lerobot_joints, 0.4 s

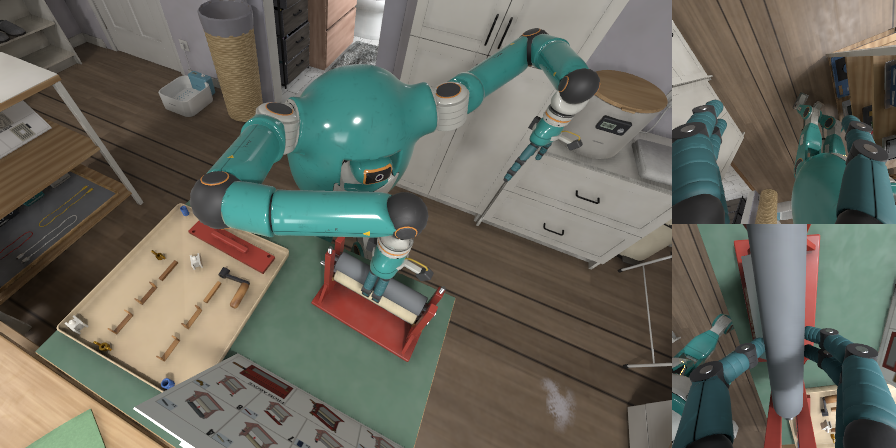R joints 119 56 -75 101 107 -93 119, 470 -89 161, 0 0 -100, 68 -73 -1, 37, tips 0 -27 145, 12 27 146, -12 27 146. L joints 113 137 -74 136 -62 98 -38, 240 420 182, 0 0 -100, 42 -91 0, 126, tips 0 75 145, 12 -74 147, -12 -74 147. Torso joints 427. Base. Camera 725 -290 782, -55 19 -81, 27 96 5
{"right_j1.pos": 118.8, "right_j2.pos": 55.6, "right_j3.pos": -75.0, "right_j4.pos": 100.8, "right_j5.pos": 106.9, "right_j6.pos": -93.2, "right_j7.pos": 119.2, "right_grip.pos": 30, "right_thumb_x.pos": 0.0, "right_thumb_y.pos": -27.3, "right_thumb_z.pos": 144.7, "right_index_x.pos": 11.5, "right_index_y.pos": 27.3, "right_index_z.pos": 146.5, "right_middle_x.pos": -11.5, "right_middle_y.pos": 27.4, "right_middle_z.pos": 146.4, "left_j1.pos": 113.2, "left_j2.pos": 136.8, "left_j3.pos": -73.6, "left_j4.pos": 136.1, "left_j5.pos": -62.0, "left_j6.pos": 97.6, "left_j7.pos": -38.2, "left_grip.pos": 100, "left_thumb_x.pos": 0.0, "left_thumb_y.pos": 75.1, "left_thumb_z.pos": 145.4, "left_index_x.pos": 11.5, "left_index_y.pos": -74.1, "left_index_z.pos": 146.5, "left_middle_x.pos": -11.5, "left_middle_y.pos": -74.1, "left_middle_z.pos": 146.5, "t1.pos": 427.3, "forward.pos": 0.0, "left.pos": 0.0, "turn_left.pos": 0.0}

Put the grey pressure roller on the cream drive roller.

{"right_j1.pos": 118.2, "right_j2.pos": 55.6, "right_j3.pos": -75.1, "right_j4.pos": 101.5, "right_j5.pos": 106.4, "right_j6.pos": -92.7, "right_j7.pos": 119.5, "right_grip.pos": 18, "right_thumb_x.pos": 0.0, "right_thumb_y.pos": -0.2, "right_thumb_z.pos": 134.6, "right_index_x.pos": 11.5, "right_index_y.pos": 2.9, "right_index_z.pos": 137.9, "right_middle_x.pos": -11.5, "right_middle_y.pos": 3.5, "right_middle_z.pos": 137.9, "left_j1.pos": 113.2, "left_j2.pos": 136.9, "left_j3.pos": -73.7, "left_j4.pos": 136.1, "left_j5.pos": -62.0, "left_j6.pos": 97.6, "left_j7.pos": -38.2, "left_grip.pos": 100, "left_thumb_x.pos": 0.0, "left_thumb_y.pos": 75.1, "left_thumb_z.pos": 145.4, "left_index_x.pos": 11.5, "left_index_y.pos": -74.1, "left_index_z.pos": 146.5, "left_middle_x.pos": -11.5, "left_middle_y.pos": -74.1, "left_middle_z.pos": 146.5, "t1.pos": 427.5, "forward.pos": 0.0, "left.pos": 0.0, "turn_left.pos": 0.0}
